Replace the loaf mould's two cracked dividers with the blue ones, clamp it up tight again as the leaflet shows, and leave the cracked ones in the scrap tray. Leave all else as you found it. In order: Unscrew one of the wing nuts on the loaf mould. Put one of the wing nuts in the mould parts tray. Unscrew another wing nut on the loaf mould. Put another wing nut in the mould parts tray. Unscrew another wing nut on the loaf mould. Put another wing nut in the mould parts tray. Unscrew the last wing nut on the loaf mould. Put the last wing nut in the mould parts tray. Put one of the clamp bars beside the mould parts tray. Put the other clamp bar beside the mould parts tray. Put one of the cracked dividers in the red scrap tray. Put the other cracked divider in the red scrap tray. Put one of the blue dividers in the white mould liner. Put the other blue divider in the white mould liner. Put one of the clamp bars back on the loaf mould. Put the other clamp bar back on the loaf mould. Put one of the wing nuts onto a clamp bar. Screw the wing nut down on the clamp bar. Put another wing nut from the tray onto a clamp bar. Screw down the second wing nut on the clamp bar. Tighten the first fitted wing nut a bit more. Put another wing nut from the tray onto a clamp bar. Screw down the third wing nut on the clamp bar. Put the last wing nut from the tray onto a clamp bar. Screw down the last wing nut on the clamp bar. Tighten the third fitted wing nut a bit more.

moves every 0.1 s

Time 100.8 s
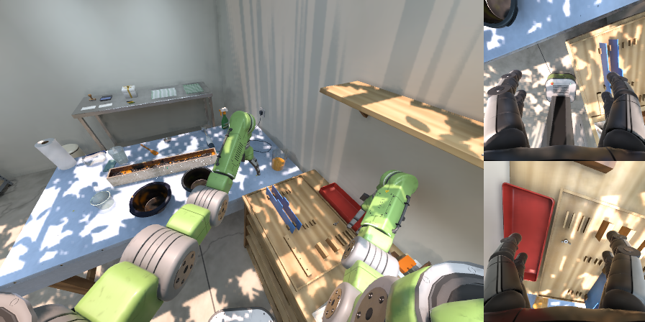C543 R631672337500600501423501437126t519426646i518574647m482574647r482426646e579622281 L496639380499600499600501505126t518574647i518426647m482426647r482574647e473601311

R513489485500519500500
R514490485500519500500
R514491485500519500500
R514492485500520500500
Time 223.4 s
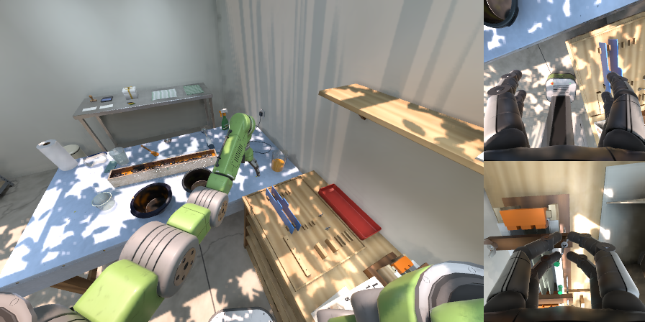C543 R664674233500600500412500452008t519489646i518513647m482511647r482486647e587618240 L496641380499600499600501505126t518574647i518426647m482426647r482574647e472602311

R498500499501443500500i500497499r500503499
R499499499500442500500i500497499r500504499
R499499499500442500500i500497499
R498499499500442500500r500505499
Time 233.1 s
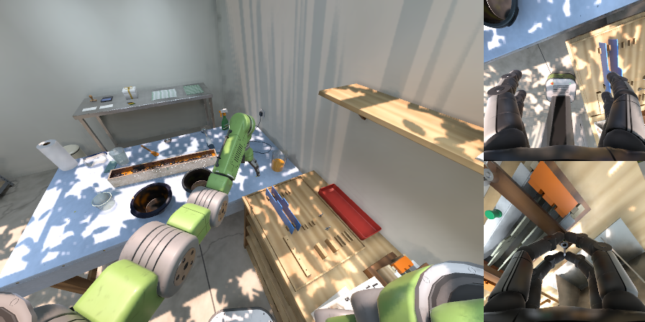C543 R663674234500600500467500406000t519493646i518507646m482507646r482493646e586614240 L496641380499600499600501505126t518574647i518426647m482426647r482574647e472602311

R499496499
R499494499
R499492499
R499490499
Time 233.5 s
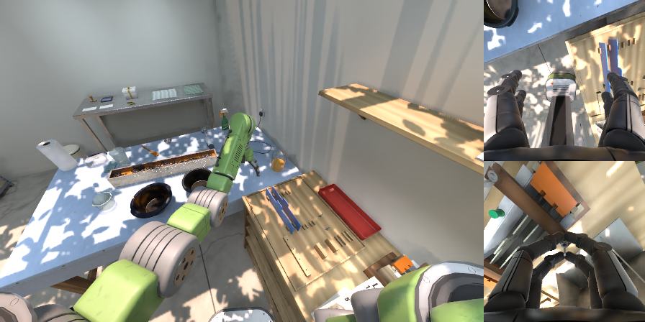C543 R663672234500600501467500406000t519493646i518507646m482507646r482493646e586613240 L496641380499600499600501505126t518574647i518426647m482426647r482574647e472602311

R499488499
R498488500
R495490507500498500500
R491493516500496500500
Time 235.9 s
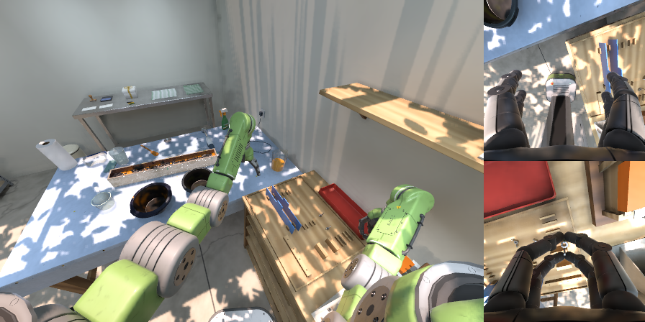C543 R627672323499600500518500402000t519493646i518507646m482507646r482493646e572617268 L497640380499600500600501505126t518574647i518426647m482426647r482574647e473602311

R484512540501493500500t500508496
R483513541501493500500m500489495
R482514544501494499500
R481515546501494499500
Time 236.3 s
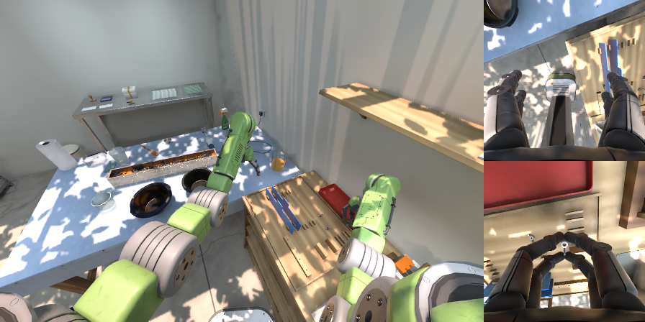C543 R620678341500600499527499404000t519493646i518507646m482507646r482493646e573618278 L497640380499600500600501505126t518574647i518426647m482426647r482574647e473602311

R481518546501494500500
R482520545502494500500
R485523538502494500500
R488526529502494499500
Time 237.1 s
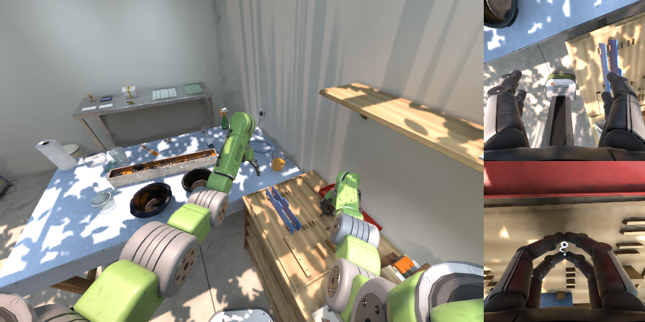C543 R612701363499600500539500408000t519493646i518507646m482507646r482494646e575617297 L497640380499600500600501505126t518574647i518426647m482426647r482574647e473602310

R500514497
hold
R500499499t499507497i500490495m500491496r500509496
R499499498t499506498i500492497m500493497r500507497
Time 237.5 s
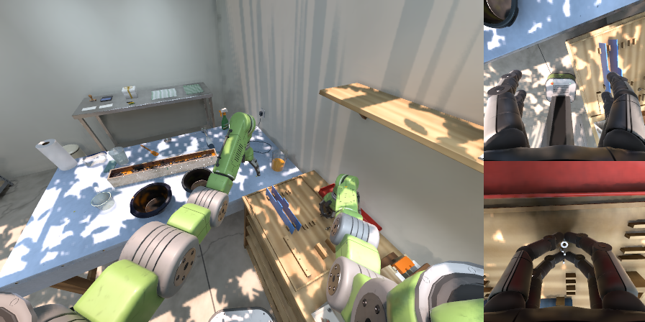C543 R612704363499600501539501408000t519493646i518507646m482507646r482494646e576618297 L497640380499600499600501505126t518574647i518426647m482426647r482574647e473602310

hold
hold
Rt500506497i500491496
R500498498
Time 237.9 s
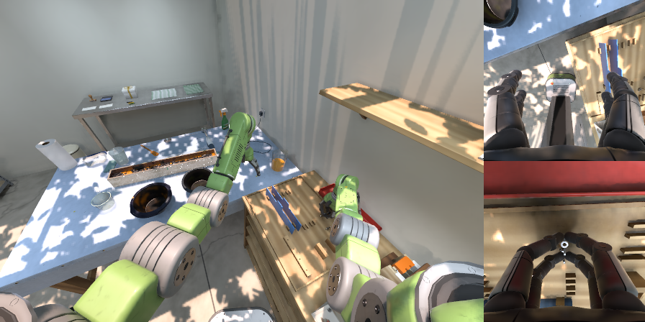C543 R612704362499600501539501408000t518493646i518508647m482507646r482493646e576618297 L497640380499600499600501505126t518574647i518426647m482426647r482574647e473602310

hold
hold
hold
R498499498
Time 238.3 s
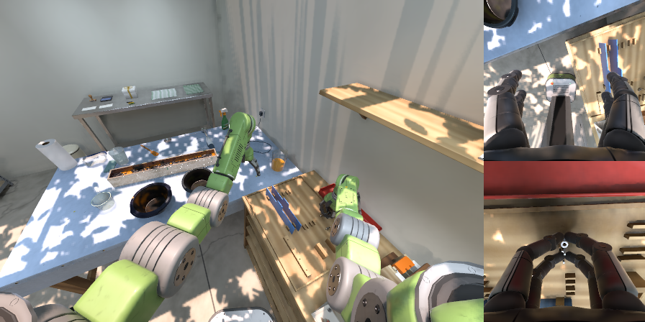C543 R613704362499600501539501408000t518493646i518508647m482507646r482493646e576618297 L497640380499600499600501505126t518574647i518426647m482426647r482574647e473602310

R498500498
R499501499
R499501499
R499502499
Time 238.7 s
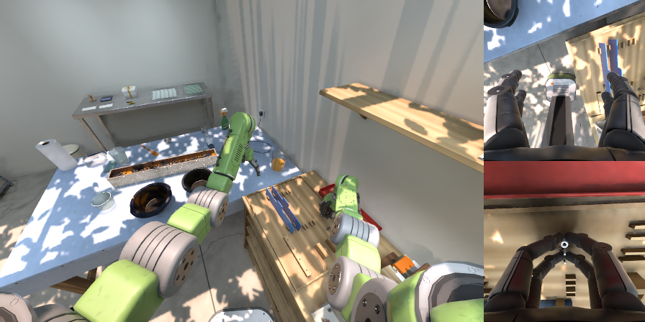C543 R612705362499600501539501408000t518493646i518508647m482507646r482493646e576618297 L497640380499600499600501505126t518574647i518426647m482426647r482574647e473602310

R499502498
R499501499
R499502498
R499498498t500507497i500489495m500490496r500508497
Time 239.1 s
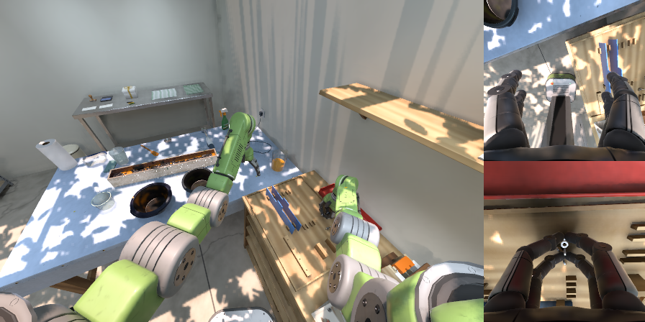C543 R613705363499600501539501408000t518493646i518508647m482508646r482494646e576618298 L497640380499600500600501505126t518574647i518426647m482426647r482574647e473602311

hold
hold
Rr500509496
hold
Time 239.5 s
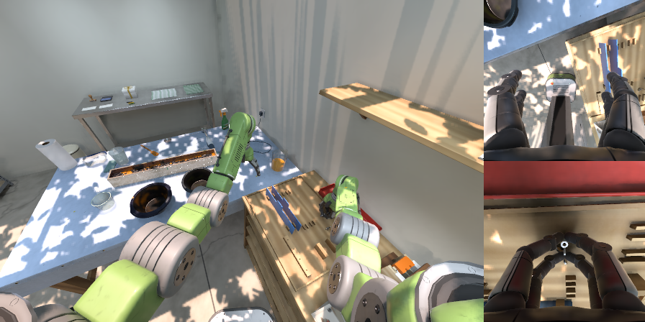C543 R612705362499600501539501408000t519493646i518508646m482507646r482493646e576618297 L497640380499600499600501505126t518574647i518426647m482426647r482574647e473602310

hold
Rt500506497i500491496m500493497r500507497
Rt500503498i500495498m500496498r500503498
Rt499500500i500499500m500499500r500501500
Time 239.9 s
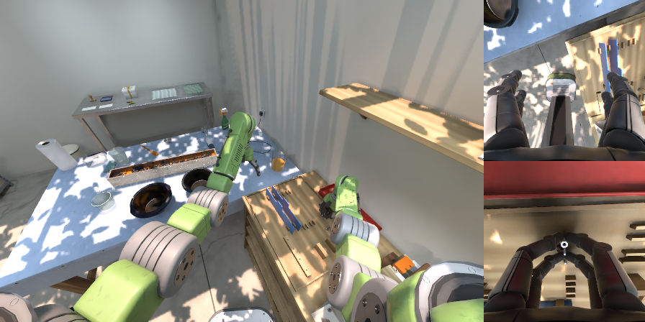C543 R613705362499600501539501408000t519492646i518508646m482507646r482493646e576618297 L497640380499600499600501505126t518574647i518426647m482426647r482574647e473602310

Rt500499500i500501500m500501500r500499500
Rt500499500i500502500m500502500r500499500
Rt500498500i500502500m500502500r500498500
Rt500497500i500503500m500503500r500497500
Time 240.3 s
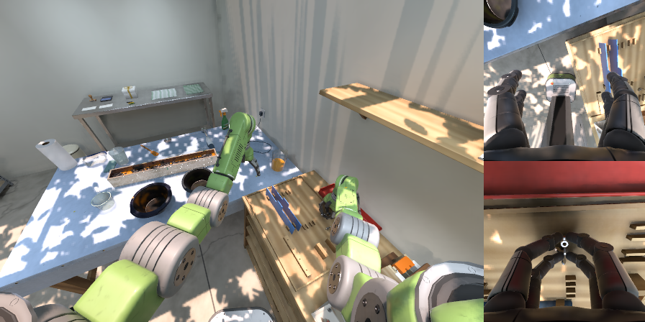C543 R613705362499600501539501408004t518490646i518510647m482510647r482492646e576618297 L497640380499600499600501505126t518574647i518426647m482426647r482574647e473602310

Rt500492500i500508500m500508500r500490500
Rm500508500r500488500
Rr500492500
Rt500498500
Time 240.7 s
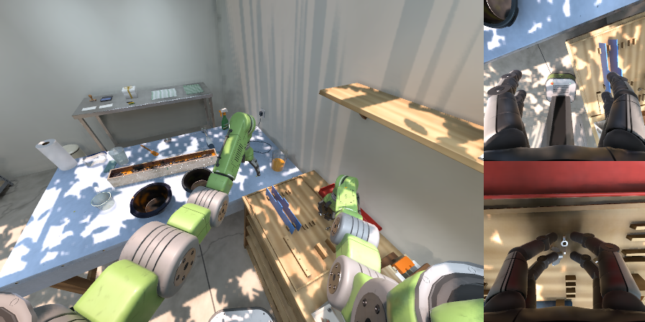C543 R613705362499600501539501408018t518483646i518517647m482517647r482481646e576618297 L497640380499600499600501505126t518574647i518426647m482426647r482574647e473602310

Rt500499500r500500501
hold
R499496498r500501500
R499491498
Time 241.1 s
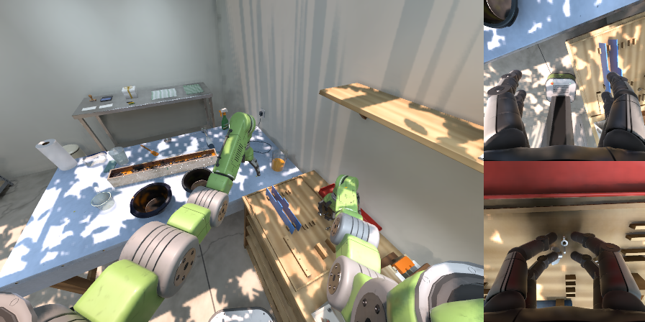C543 R613704362499600501539501408020t518482646i518518647m482518647r482482647e576618297 L497640380499600499600501505126t518574647i518426647m482426647r482574647e473602310

R499484498
R498478499
R498480499
R498489498
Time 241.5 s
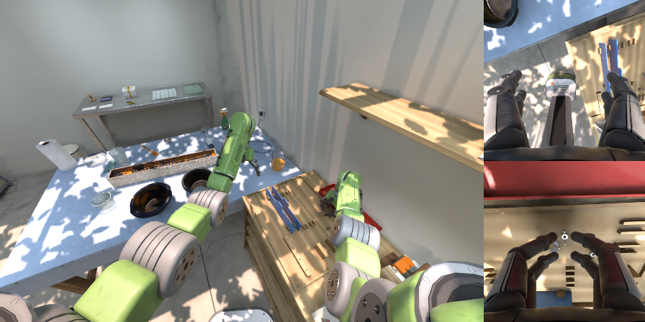C543 R612697363500600501539501408020t518482646i518518647m482518647r482482646e575617296 L497640380499600499600501505126t518574647i518426647m482426647r482574647e473602310

R498496498
hold
hold
hold
hold
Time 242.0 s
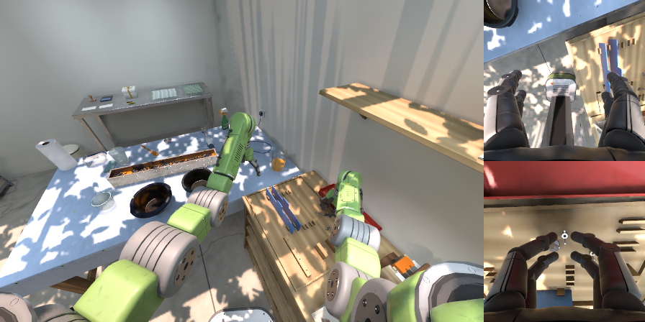C543 R612697362499600501539501408020t518482646i518518647m482518647r482482646e575617295 L497640380499600499600501505126t518574647i518426647m482426647r482574647e473602310

R499497499
hold
R499497499
hold
hold
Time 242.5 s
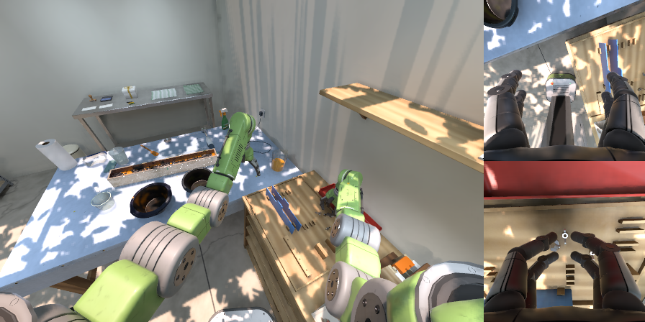C543 R612696363499600501539501408020t518482646i518518647m482518647r482482646e575617296 L497640380499600499600501505126t518574647i518426647m482426647r482574647e473602310

R499488498500503500500t500498500i500502500m500502500r500498500e499503501 Le501503502
R499477498500507500500t500493500i500507500m500507500r500493500
R500470496500512500500m500506500
R502468492500515500500
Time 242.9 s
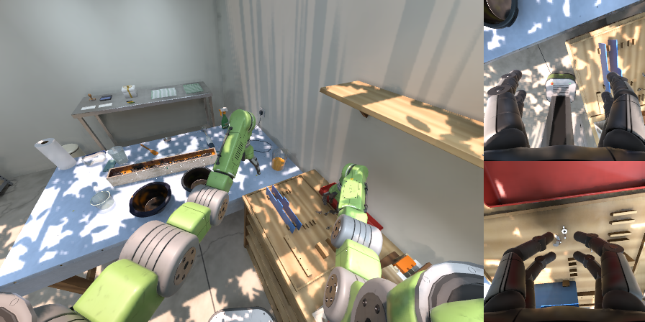C543 R613685362500600501528501404031t518476646i518523647m482523647r482477646e574615294 L497638380499600499600501505126t518574647i518426647m482426647r482574647e473601311

R508472480499517500500
R514476469499519500500
R520480458499519500500
R523483452499519500500
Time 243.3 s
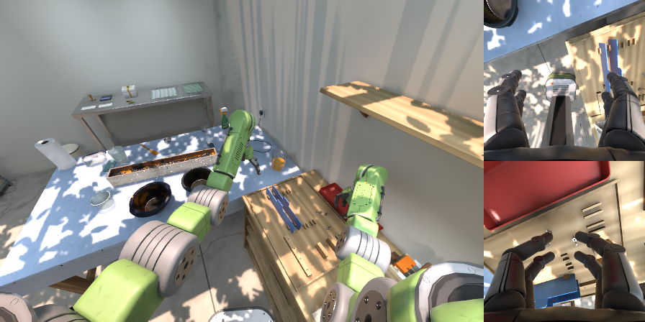C543 R620676349500600501502501400033t518475646i518525647m482524647r482475646e574616286 L497638380499600499600501505126t518574647i518426647m482426647r482574647e473601311

R524485450499519501500
R524486451499519501500
R523488454499518500500
R522489457499517500500
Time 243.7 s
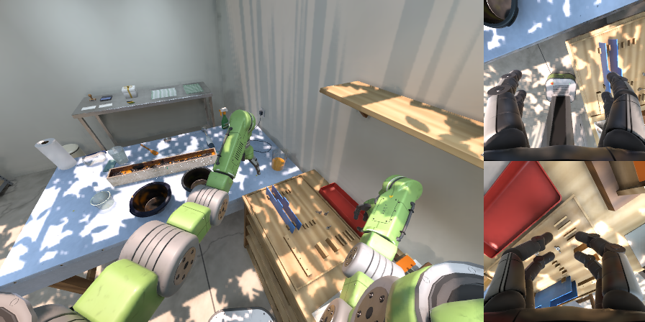C543 R630671330500600501475501403033t518475646i518525647m482524647r482475646e575617275 L497638380499600499600501505126t518574647i518426647m482426647r482574647e473601311

R522489459499517500500
R522489459499517500500
R521490458499517500500
R521491458499517500500
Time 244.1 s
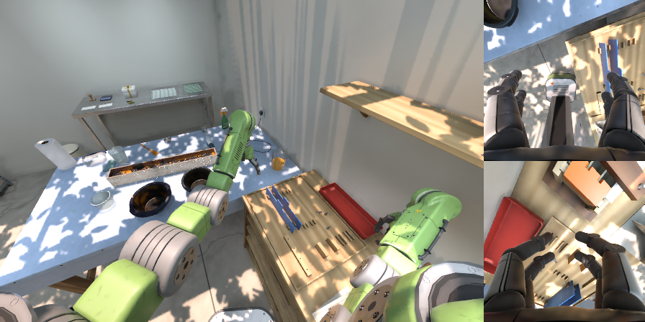C543 R639667313501600501452501412033t518475646i518525647m482524647r482475646e577617268 L497638380499600499600501505126t518574647i518426647m482426647r482574647e473601311

R522491458500517500500
R522493458500517500500
R523494459499517500500
R523496459499516500500
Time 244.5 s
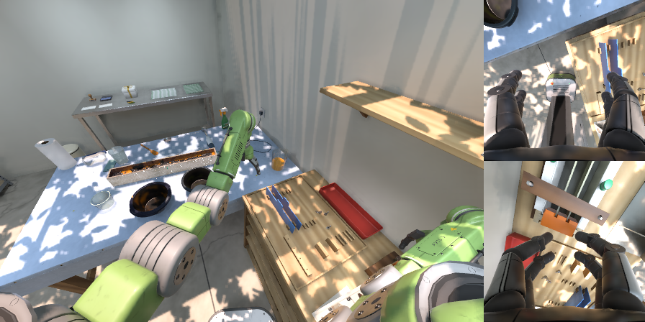C543 R649664296500600501432501426033t518475646i518525647m482524647r482475646e580616262 L496638380499600499600501505126t518574647i518426647m482426647r482574647e473601311

R523498459499514500500
R523499459500512500500
R524500459500510499500
R524500459499509499500
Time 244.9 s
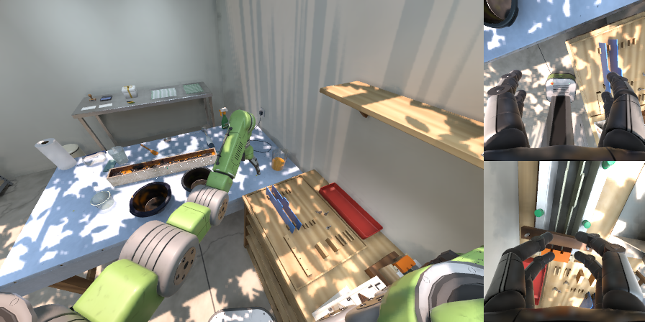C543 R660665279500600501421501439033t518475646i518525647m482524647r482475646e586615257 L496638380499600499600501505126t518574647i518426647m482426647r482574647e473601311

R525500460499509500500
R526499461500509500500
R528499463500508499500
R529499465500508499500
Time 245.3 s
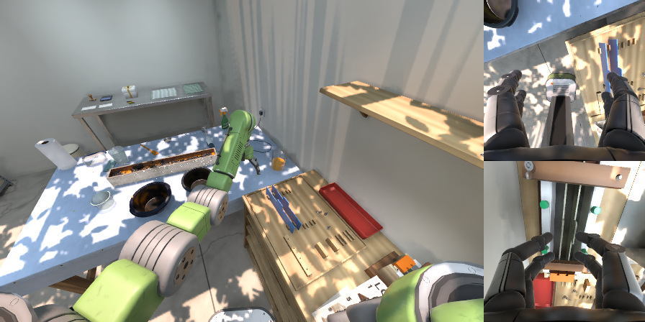C543 R670665265500600501415500448033t518475646i518525647m482524647r482475646e594613252 L496638380499600499600501505126t518574647i518426647m482426647r482574647e473601311

R530501467499507499500
R533501470500505499500
R536501472500504499500
R537501475500504499500
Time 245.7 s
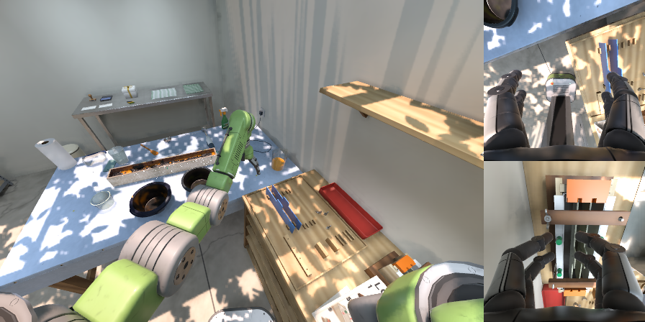C543 R686666251499600500410500456033t518475646i518525647m482524647r482475646e607607247 L496638380499600499600501505126t518574647i518426647m482426647r482574647e472601311

R531500480500504499500
R523499487500503498500
R512499493
hold
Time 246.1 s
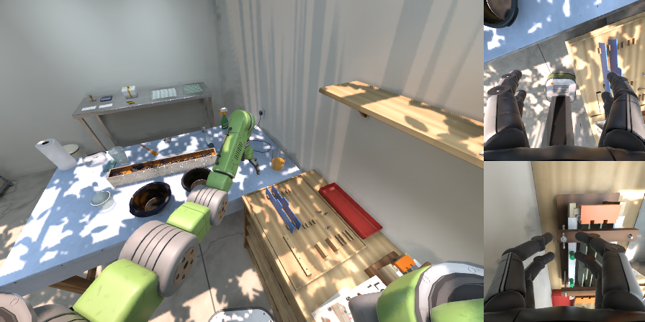C543 R694666247500600500409500459033t518475646i518525647m482524647r482475646e616601245 L496638380499600500600501505126t518574647i518426647m482426647r482574647e472601312

hold
hold
hold
hold
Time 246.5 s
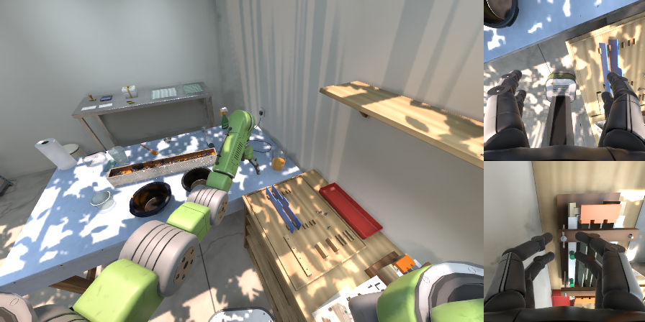C543 R694666247501600500409501459033t518475646i518525647m482524647r482475646e616601245 L496638380499600499600501505126t518574647i518426647m482426647r482574647e472601311

hold
R499500500
hold
hold
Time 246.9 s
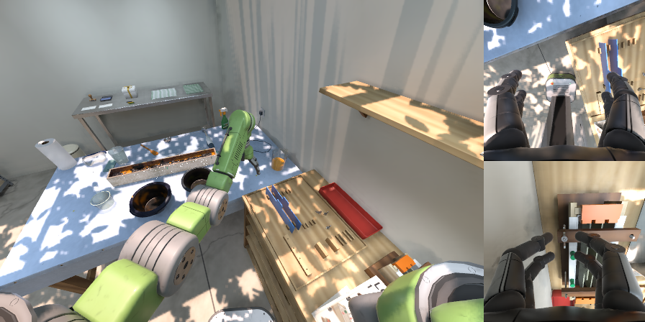C543 R694667247501600500409501459033t518475646i518525647m482524647r482475646e616601245 L496638380499600499600501505126t518574647i518426647m482426647r482574647e472601311

hold
R498502499
R499505499
R499509499
R499511498
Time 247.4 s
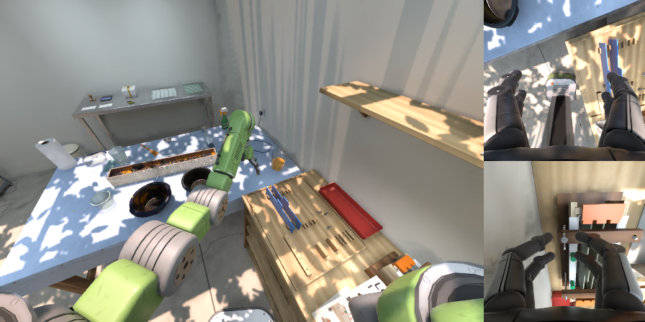C543 R695669247501600500409501459033t518475646i518525647m482524647r482475646e617602245 L496638380499600499600501505126t518574647i518426647m482426647r482574647e472601311

R498510499
R499506499500503500500
R498503499500518500500
R498500499500534500500
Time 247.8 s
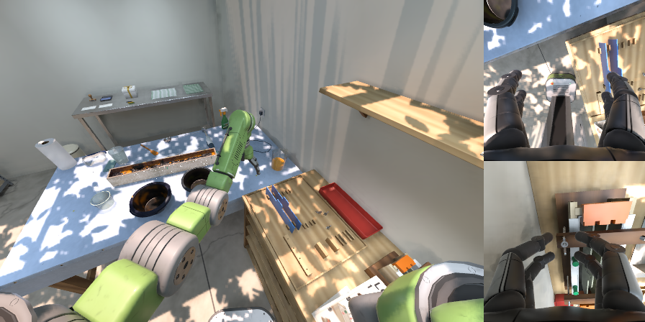C543 R695672247500600500405500469033t518475646i518525647m482524647r482475646e617603245 L496638380499600499600501505126t518574647i518426647m482426647r482574647e472601311

R498500499500547500500
R499498499500554499500
R498499498500558500500
R498499498500558500500
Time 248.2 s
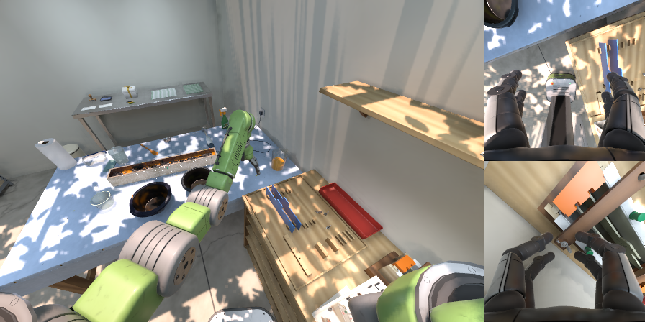C543 R694673247501600500409501541033t518475646i518525647m482524647r482475646e617606245 L496638380499600499600501505126t518574647i518426647m482426647r482574647e472601311

R499499499500558500500
R499499499500558500500
R498499499500557500500
R498498499500557500500
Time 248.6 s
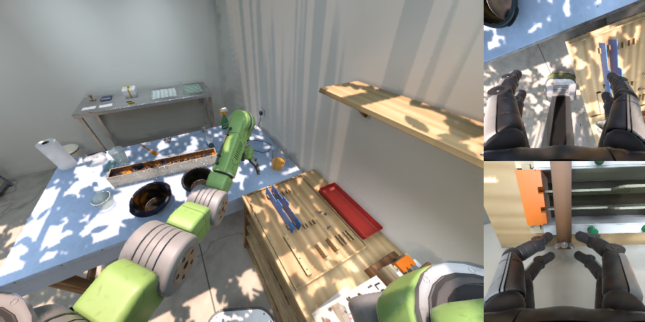C543 R694673246500600499469501595033t518475646i518525647m482524647r482475646e617607245 L496638380499600499600501505126t518574647i518426647m482426647r482574647e472601311

R498498499500558500500
R499498498500558500500
R498500498500558500500
R498499499500557499500
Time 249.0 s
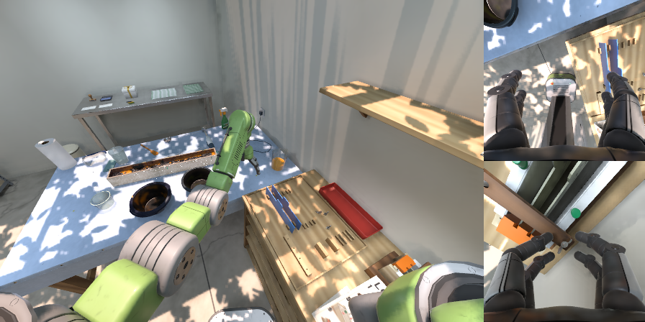C543 R694673246499600499550501586033t518475646i518525647m482524647r482475646e617609245 L496638380499600499600501505126t518574647i518426647m482426647r482574647e472601311

R498499499500552499500
R498499499500544500500
R499498499501527500500
hold
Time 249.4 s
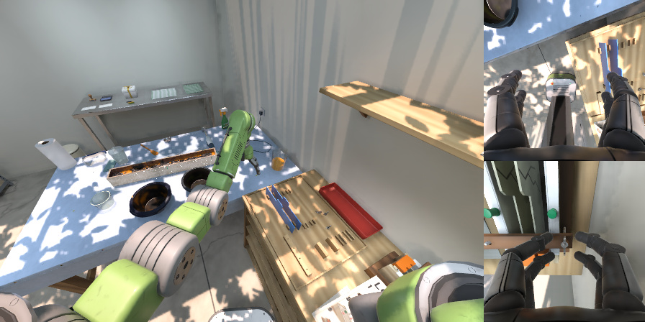C543 R694672247499600500591501542033t518475646i518525647m482524647r482475646e617610245 L496638380499600499600501505126t518574647i518426647m482426647r482574647e472601311

hold
hold
hold
R498499499
R497498498
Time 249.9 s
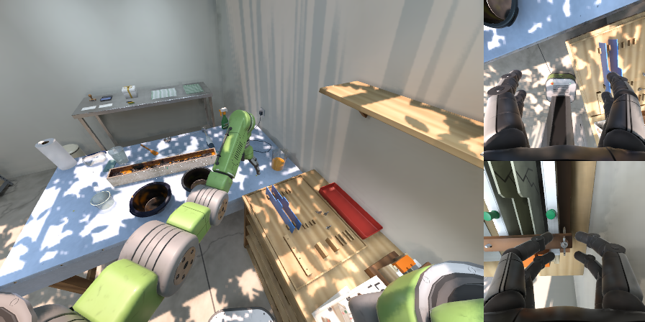C543 R694673247499600500591501541033t518475646i518525647m482524647r482475646e617610245 L496638380499600499600501505126t518574647i518426647m482426647r482574647e472601311

hold
hold
hold
R499501500
R499502500
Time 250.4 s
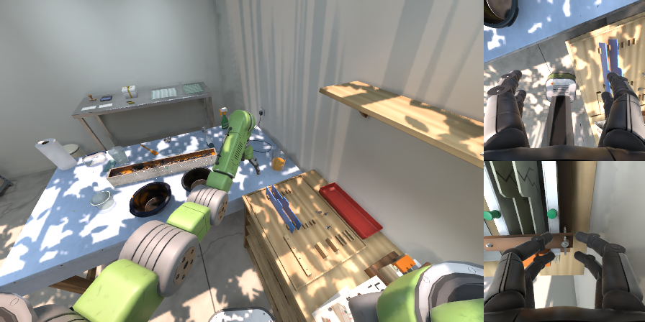C543 R694673247499600500591501541033t518475646i518525647m482524647r482475646e616611245 L496638380499600499600501505126t518574647i518426647m482426647r482574647e472601311

hold
hold
hold
Rt500505500i500494500m500494500r500505500
Rt500511500i500488500m500488500r500511500
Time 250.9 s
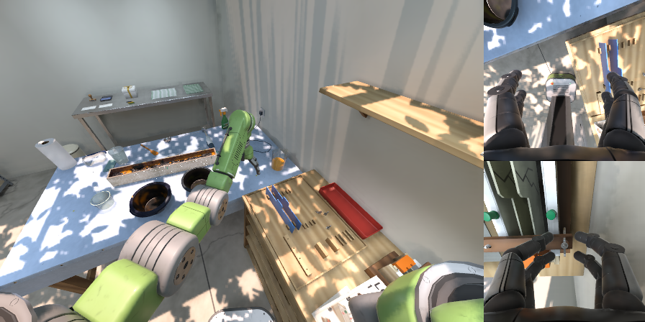C543 R694673247499600500591501541032t518476646i518524647m482523647r482476646e616611245 L496638380499600499600501505126t518574647i518426647m482426647r482574647e472601311

Rt500512500i500487500m500487500r500511500
Rt500507500i500494499m500494499r500510500
Rt500505500i500495499m500496499r500505500
Rt500501500i500496499m500496499r500502500
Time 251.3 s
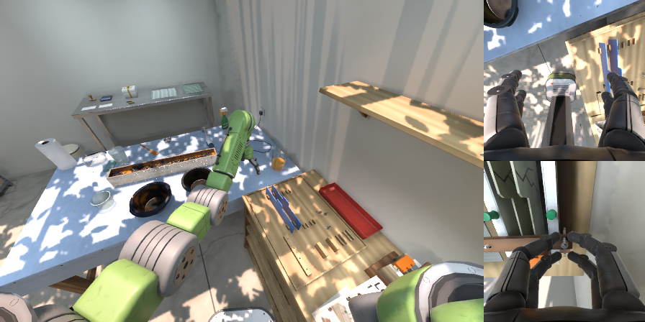C543 R694673247499600500591501541010t518487647i518513646m482513646r482487647e616611245 L496638380499600499600501505126t518574647i518426647m482426647r482574647e472601311

Rt500505498i500491497m500491497r500506497
Rt500501500i500499500m500499500r500502500
R499499499500490500500t500504499i500496499m500497499r500506498
R498499499500471500500t500506498i500493497m500493497r500509497
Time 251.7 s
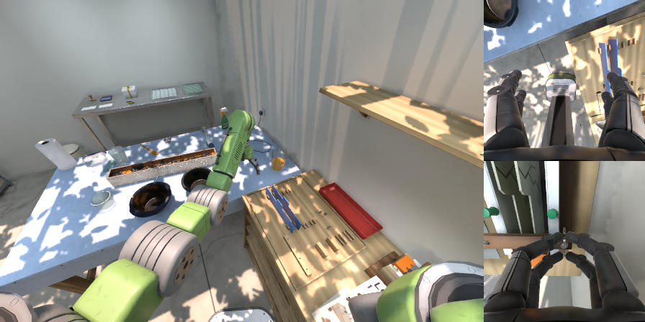C543 R694673247499600500586501550002t518491646i518509646m482508645r482490646e617610245 L496638380499600499600501505126t518574647i518426647m482426647r482574647e472601311

R498499499500455500500t500499501i500502501m500502501r500499501
R498499499500446500500t500497501r500498501
R499498499500443500500t500496501i500503501m500504502
R498499499500442500500i500502501
